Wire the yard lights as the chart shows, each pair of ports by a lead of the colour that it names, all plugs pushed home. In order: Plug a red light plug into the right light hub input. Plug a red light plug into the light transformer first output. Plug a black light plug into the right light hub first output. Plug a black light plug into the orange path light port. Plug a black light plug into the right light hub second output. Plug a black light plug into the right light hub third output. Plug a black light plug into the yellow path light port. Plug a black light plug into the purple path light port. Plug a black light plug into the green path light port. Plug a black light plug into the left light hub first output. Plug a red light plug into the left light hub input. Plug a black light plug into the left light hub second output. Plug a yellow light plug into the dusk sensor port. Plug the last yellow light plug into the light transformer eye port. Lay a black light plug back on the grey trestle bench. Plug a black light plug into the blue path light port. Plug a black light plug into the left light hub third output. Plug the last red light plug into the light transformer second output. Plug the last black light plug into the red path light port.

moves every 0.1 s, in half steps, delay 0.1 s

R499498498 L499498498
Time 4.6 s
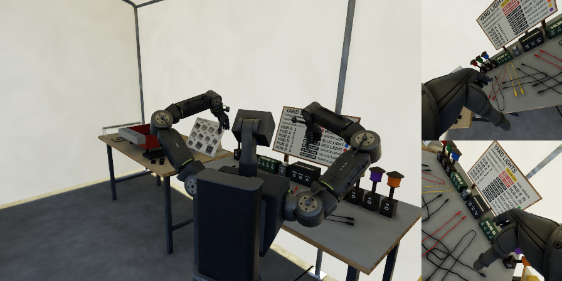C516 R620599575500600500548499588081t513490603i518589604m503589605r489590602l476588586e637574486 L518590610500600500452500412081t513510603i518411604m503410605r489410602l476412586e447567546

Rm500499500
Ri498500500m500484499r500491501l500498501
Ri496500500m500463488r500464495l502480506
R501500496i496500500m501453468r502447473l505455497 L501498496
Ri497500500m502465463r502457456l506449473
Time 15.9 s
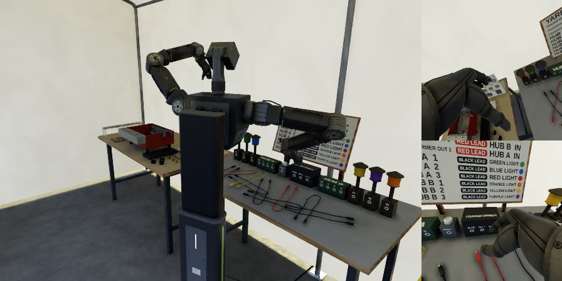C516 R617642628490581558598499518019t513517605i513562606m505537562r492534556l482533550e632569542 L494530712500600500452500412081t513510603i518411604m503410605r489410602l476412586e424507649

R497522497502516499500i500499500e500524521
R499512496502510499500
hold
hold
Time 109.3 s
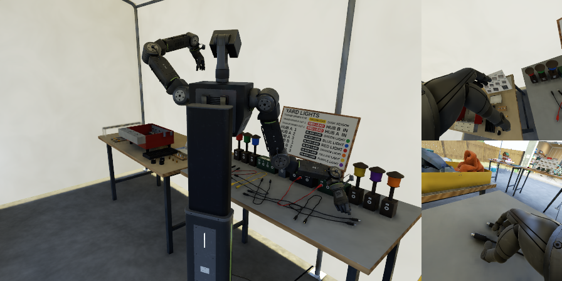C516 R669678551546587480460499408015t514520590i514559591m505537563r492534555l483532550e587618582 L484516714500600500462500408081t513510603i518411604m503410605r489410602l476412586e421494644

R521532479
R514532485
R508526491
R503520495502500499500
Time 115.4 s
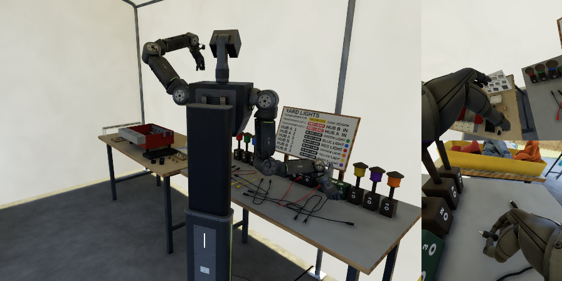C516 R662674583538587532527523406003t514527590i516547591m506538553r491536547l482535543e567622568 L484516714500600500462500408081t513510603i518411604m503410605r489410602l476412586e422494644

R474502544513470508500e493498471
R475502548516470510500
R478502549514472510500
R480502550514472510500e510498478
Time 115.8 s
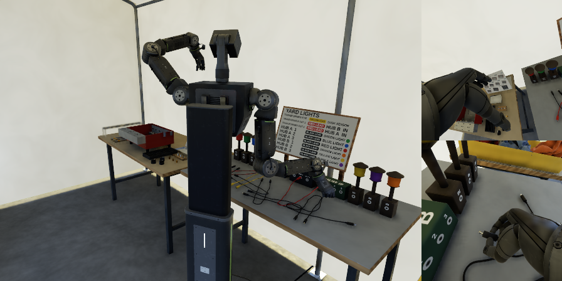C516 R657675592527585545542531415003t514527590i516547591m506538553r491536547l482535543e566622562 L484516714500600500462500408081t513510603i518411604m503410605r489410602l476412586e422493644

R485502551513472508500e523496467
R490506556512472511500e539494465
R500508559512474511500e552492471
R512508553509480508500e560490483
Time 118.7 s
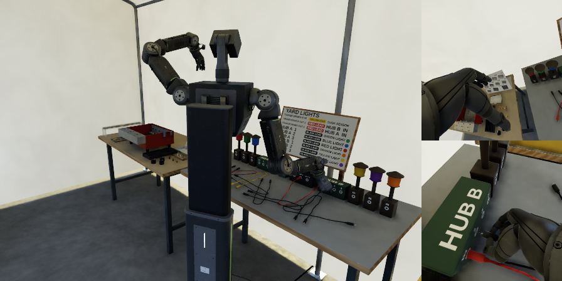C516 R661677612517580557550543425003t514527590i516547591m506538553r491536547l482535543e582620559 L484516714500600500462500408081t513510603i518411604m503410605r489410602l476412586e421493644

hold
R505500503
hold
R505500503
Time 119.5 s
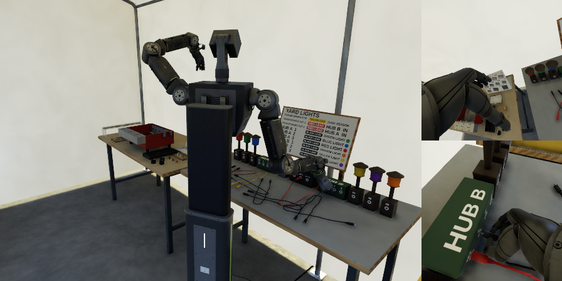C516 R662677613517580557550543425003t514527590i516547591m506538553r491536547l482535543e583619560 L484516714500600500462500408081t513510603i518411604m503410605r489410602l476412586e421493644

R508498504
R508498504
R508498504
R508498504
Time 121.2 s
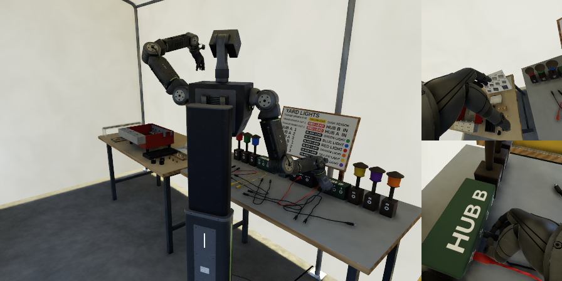C516 R663677613517580557550543425003t514527590i516547591m506538553r491536547l482535543e584619561 L484516714500600500462500408081t513510603i518411604m503410605r489410602l476412586e422493644

R512500505
R502500499
hold
Rt503511496i502490495
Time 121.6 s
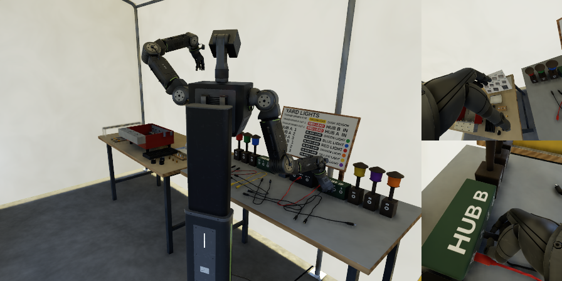C516 R663677613517580557550543425003t513527589i516547591m506538553r491536547l482535543e584619562 L484516714500600500462500408081t513510603i518411604m503410605r489410602l476412586e422493644

hold
R502500499
hold
R501500497
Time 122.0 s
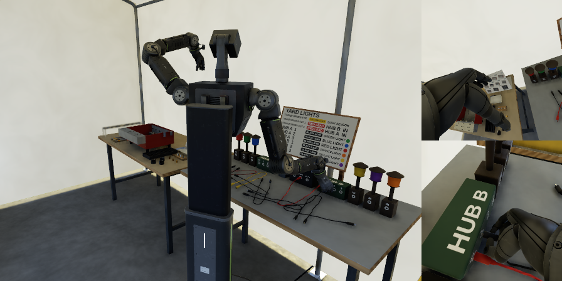C516 R663677613517580557550543425003t513527590i516547591m506538553r491536547l482535543e584619561 L484516714500600500462500408081t513510603i518411604m503410605r489410602l476412586e422493644

R499500496
R496500495t501507497i501493496
Rt500502499i500498499
Rt500499500i500501500
Rt500499500i500501500
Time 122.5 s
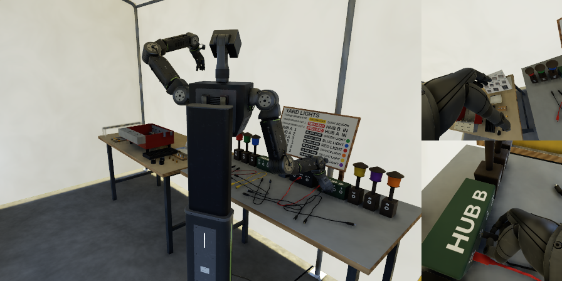C516 R663677613517580557550543425003t514527590i515547592m506538553r491536547l482535543e584619561 L484516714500600500462500408081t513510603i518411604m503410605r489410602l476412586e422493644

Rt500498500i500502500
Rt500498499i500502499
R499500498t499493500i499509499m500499502r500500501l500500501
Rt500495500i499508500m500499505r500497503l500500503
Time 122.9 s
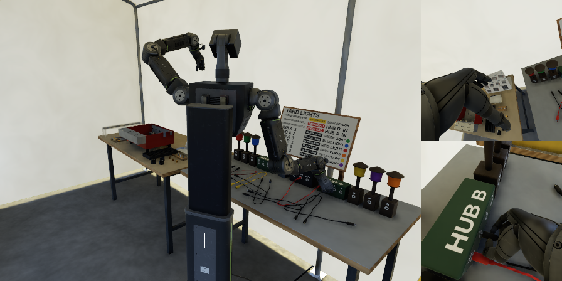C516 R663677613517580557550543425008t514524590i515550591m506538553r491536547l482535543e583619561 L484516714500600500462500408081t513510603i518411604m503410605r489410602l476412586e421493644

Rt500498500m500498506r500498505l500499503
Rt501502500m500499506r500499503l501498505
R497498497m500500504r500500502l501498503
R494498494m500501503r500500502l500500502
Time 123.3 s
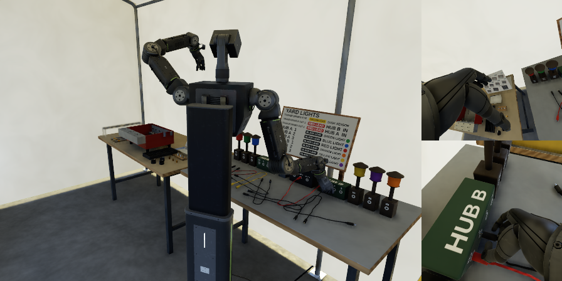C516 R663678613517580557550543425014t513520590i514557592m506536559r491534551l482534547e583619561 L484516714500600500462500408081t513510603i518411604m503410605r489410602l476412586e421493644

R488498489l500500501
R485500486r500500502l500500501
R483500485r500500502
R483500486l500500501e492500482
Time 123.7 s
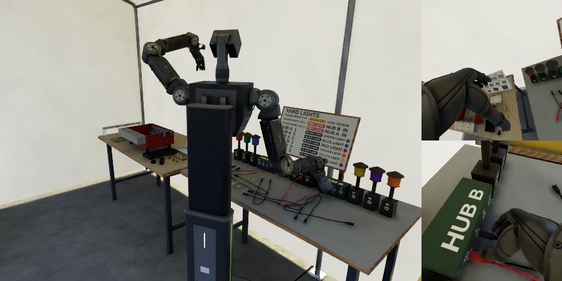C516 R661677611517580557550543425013t514522590i514557592m505537562r491533553l482533549e582620559 L484516714500600500462500408081t513510603i518411604m503410605r489410602l476412586e421493644

R487500492e498498482
Rr500500501
hold
hold
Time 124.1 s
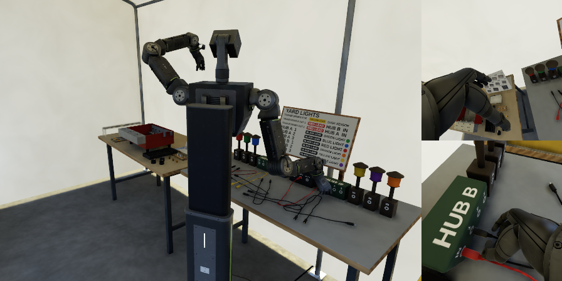C516 R659677610517580557550543425013t514522590i514557592m505537562r491533555l482533550e581620556 L484516714500600500462500408081t513510603i518411604m503410605r489410602l476412586e422494644

hold
hold
R501498497t500503500i500496500
R504496499t500505500i500495500
R504496499i501495500
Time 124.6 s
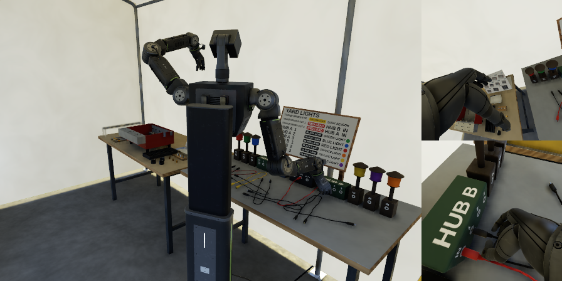C516 R659677610517580557550543425009t514524590i515555592m506537562r491533555l482533550e581619556 L484516714500600500462500408081t513510603i518411604m503410605r489410602l476412586e422494644

Ri501495500
Ri501495500
Rt500501500i500495500
Rt500502500i500495500
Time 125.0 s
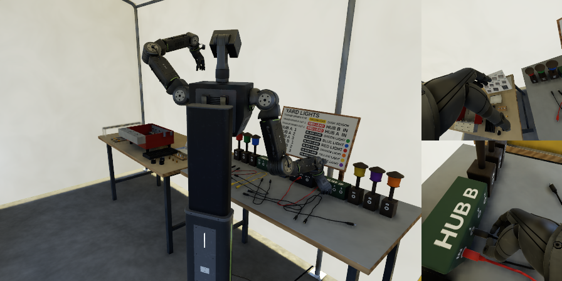C516 R659677610517580557550543425003t514527590i516549592m506537562r491533555l482533550e581619556 L484516714500600500462500408081t513510603i518411604m503410605r489410602l476412586e422494644

Rt500503500i500495500
Rt501504500i501495499
Rt501504500i500500499
R503498501t501501499i501498499
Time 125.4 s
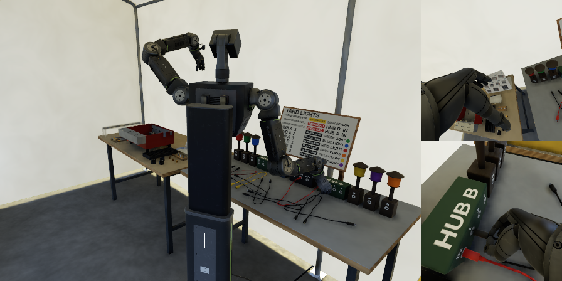C516 R659677610517580557550543425000t514529591i516545592m506537562r491533555l482533550e581619556 L484516714500600500462500408081t513510603i518411604m503410605r489410602l476412586e422494644

R506498505t501504497i501494497m500500498r500501498l501500499
R506498505t501505497i501492496m500500497r500500497l501500498
R506498506t501507497
R509498508t502508496i502492495m500500497r500500498l500500498
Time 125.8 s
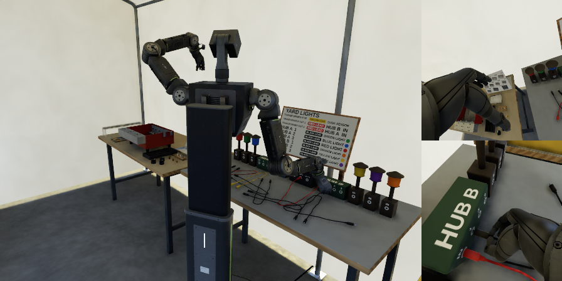C516 R660677610516581557550543425000t514529590i516545592m506537560r492534553l482533548e582619557 L484516714500600500462500408081t513510603i518411604m503410605r489410602l476412586e422494644

R511498509t502509496r500500498l500500498
R512498511i502491495m500500497r500500498
R512498511r500500498l500500498
R512500511m500500497r500500498
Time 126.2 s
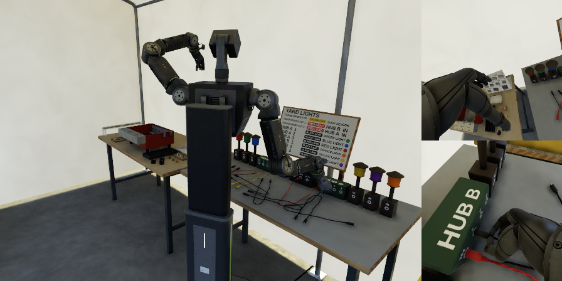C516 R660677611517581557550543425000t514530590i516545592m506537557r492533551l482533546e582619558 L484516714500600500462500408081t513510603i518411604m503410605r489410602l476412586e422493644

R514500510
R514500512m500500498r500501498l500501498
R517502515
R505504503500500500500m500501498
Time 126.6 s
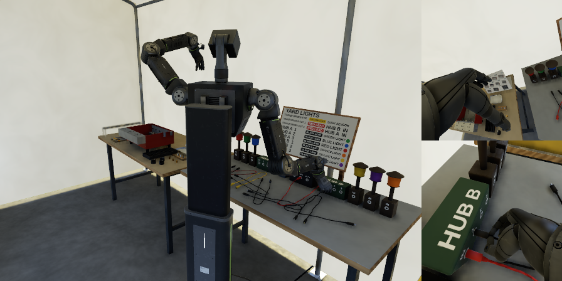C516 R660677611517581557550543425000t514530590i516545591m506537554r492534548l482534544e583619558 L483516713500600501462501408081t513510603i518411604m503410605r489410602l476412586e422494644

R503502503
Ri502490495r500501499l500501499
hold
hold
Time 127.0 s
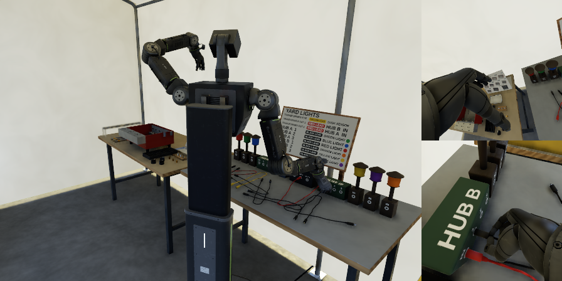C516 R660677611517581557550543425000t514530590i516545592m506538552r492535548l482535543e582619558 L484516714500600500462500408081t513510603i518411604m503410605r489410602l476412586e422493644

hold
R501500502
R496500499
R493500498
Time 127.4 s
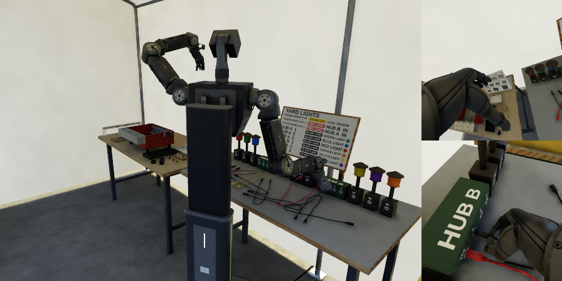C516 R660677611517581557550543425000t514530590i516545592m506538552r492535547l482535543e582619558 L484516714500600500462500408081t513510603i518411604m503410605r489410602l476412586e422494644

hold
R494500495
R494500495t501510495i502490494r500501499
hold
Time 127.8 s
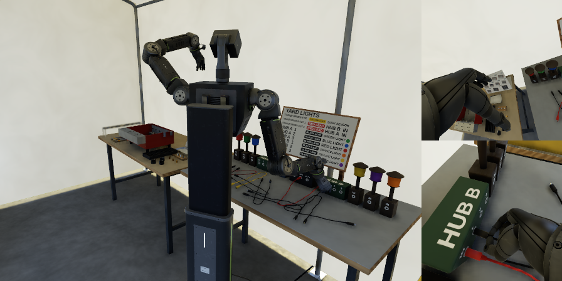C516 R660677611517581557550543425000t515529591i516544592m506538552r492535547l482535543e581620557 L485516714500600500462500408081t513510603i518411604m503410605r489410602l476412586e422494644

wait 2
Rt501509495i502492494m500500501r500500501l500500501
Rt500501499i500501497m500499504r500498502l501498502
Rt500494501i499511499m500497506r500498505l500499504
Rt499490500i498514500m499499508r500498507l500499504
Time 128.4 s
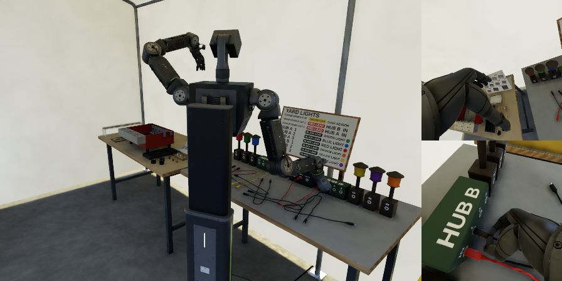C516 R659677611516581557550543425000t515530590i516545591m506537555r492535548l482534544e581620557 L485516714500600500462500408081t513510603i518411604m503410605r489410602l476412586e421494644

Rt499490501i498513501l500499503
Rt499495500m500501504r500500504l501499503
Ri500502500l501499503
Rl500500501
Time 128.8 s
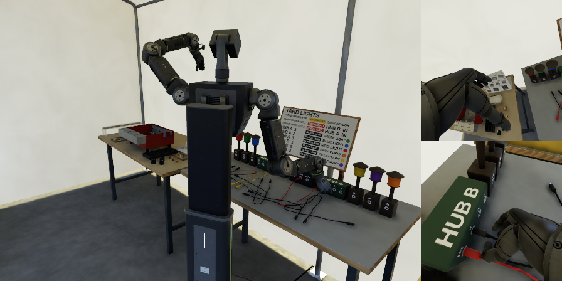C516 R659677610517581557550543425015t514520591i514559591m505536562r492533555l482533548e581620557 L484516714500600500462500408081t513510603i518411604m503410605r489410602l476412586e422494644

R499492498l500500501
R497478497
R491464492
R488454487502500499500
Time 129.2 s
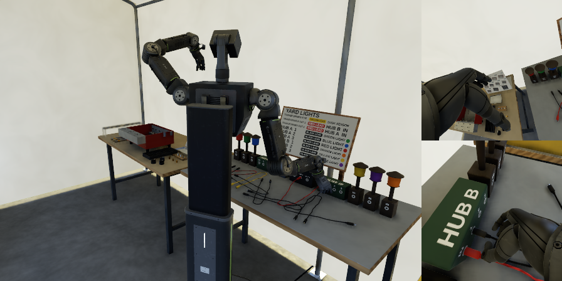C516 R659675610517581557550543425015t514520591i514559591m506537562r492534555l482533550e581620557 L484516714500600500462500408081t513510603i518411604m503410605r489410602l476412586e422494644

R488460487
R491476490
hold
hold
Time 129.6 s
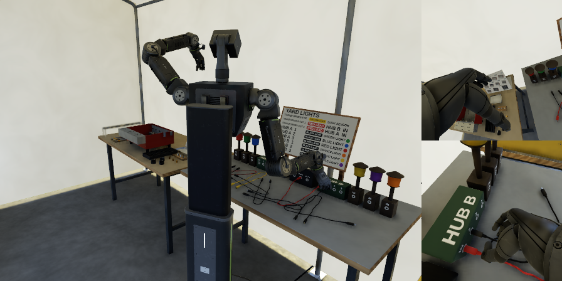C516 R657669609517580557550543425015t514520591i514559591m506537562r492534555l482533550e579619554 L484516714500600500462500408081t513510603i518411604m503410605r489410602l476412586e422494644

hold
hold
R499498490497504499500e505496490
R498496482497508497500e505494482
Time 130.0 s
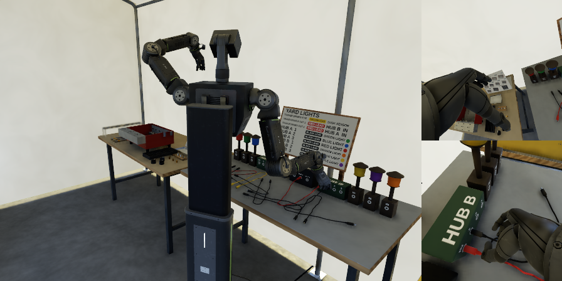C516 R657669609517580557550543425015t514520591i514559591m506537562r492534555l482533550e579619554 L484516714500600500462500408081t513510603i518411604m503410605r489410602l476412586e422494644

R497496470494514494500e502494474
R494496462493518492500e491496480
R493494452490524488500e481500485
R493494444488528487500e474502491
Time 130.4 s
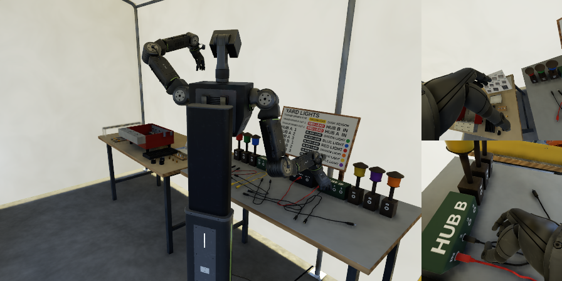C516 R657668602526582551543537418015t514520591i514559591m506537562r492534555l482533550e578618549 L484516714500600500462500408081t513510603i518411604m503410605r489410602l476412586e422493644

R495492437486532488500
R497492432484534488500
R499492429484534488500
R497496425484536490500
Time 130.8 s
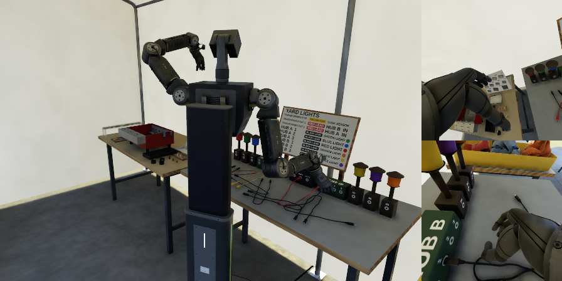C516 R656667591541583537529527408015t514520591i514559591m506537562r492534555l482533550e573619549 L484516714500600500462500408081t513510603i518411604m503410605r489410602l476412586e422494644

R497500423485536492500e470508518
R495502426485536492500e463512537
R495502426484536495500e460514553
R497500425484536495500e466512559
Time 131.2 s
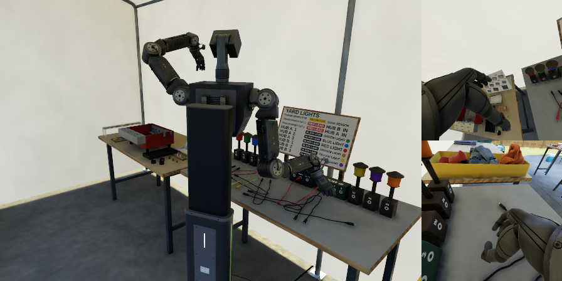C516 R657667579550584522512519403015t514520591i514559591m506537562r492534555l482533550e569620551 L484516714500600500462500408081t513510603i518411604m503410605r489410602l476412586e422494644

R497500423484536497500e474510558
R497502423486536496500e484508555
R497502425486538496500e495506556
R500502427487538498500e505504555
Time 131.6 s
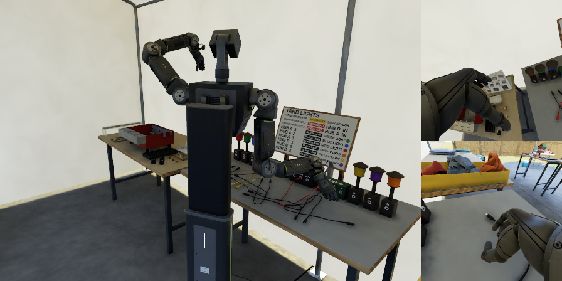C516 R656667565555583504491510401015t514520591i514559591m506537562r492534555l482533550e564622560 L484516714500600500462500408081t513510603i518411604m503410605r489410602l476412586e422493644

R501504424487538498500e514504552
R501504424487538500500e523502545
R501504430490534501500e527500538
R500502439492530501500e528498529
